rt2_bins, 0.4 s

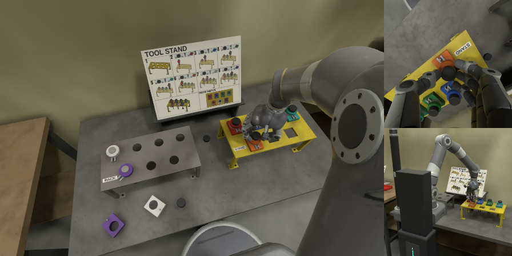R 511 -206 210, 2 0 -100, 66 75 1, 32, tips 0 -28 175, 30 22 177, 0 28 178, -30 22 177. Base. Camera 222 151 839, 52 -14 -84, -27 -96 0

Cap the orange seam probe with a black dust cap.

0 128 128 125 128 128 128 225 128 128 128 128 128 128 128 128 128 128 128 128 128 128 128
